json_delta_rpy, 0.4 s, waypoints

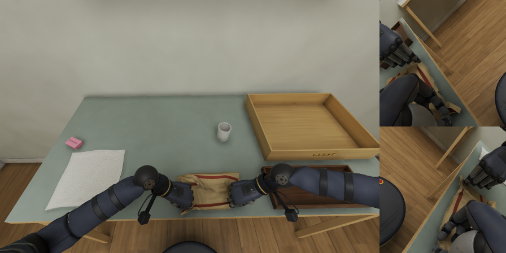R 311 -180 14, 0 0 -100, -13 99 0, 2, tips 15 35 123, 16 59 124, 6 44 73, -10 40 65, -21 39 59. L 304 26 13, 0 -1 -100, 13 99 -1, 0, tips 16 -41 122, 17 -55 123, 7 -43 67, -9 -40 59, -21 -40 53. Base. Head 0 49. Camera 127 1 673, 66 0 -75, 0 -100 0

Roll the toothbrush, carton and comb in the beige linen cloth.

{"right": {"position": {"x": -0.3, "y": -0.3, "z": -2.4}, "rotation": {"roll": -0.1, "pitch": 0.1, "yaw": 0.0}, "grip": 0.00, "thumb": {"thumb_x": 0.8, "thumb_y": 13.0, "thumb_z": -4.5}, "index": {"index_x": 0.8, "index_y": -11.2, "index_z": -3.5}, "middle": {"middle_x": 0.0, "middle_y": -0.3, "middle_z": -4.4}, "ring": {"ring_x": 0.2, "ring_y": -0.2, "ring_z": -4.7}, "little": {"little_x": 1.5, "little_y": 0.0, "little_z": -4.1}}, "left": {"position": {"x": 0.9, "y": -0.9, "z": -1.3}, "thumb": {"thumb_x": 0.1, "thumb_y": 2.1, "thumb_z": 1.4}, "index": {"index_x": -0.9, "index_y": -2.2, "index_z": 1.7}, "middle": {"middle_x": 0.0, "middle_y": -1.0, "middle_z": -0.6}, "ring": {"ring_x": -1.0, "ring_y": -1.9, "ring_z": -0.7}, "little": {"little_x": -0.2, "little_y": -1.3, "little_z": 0.1}}}
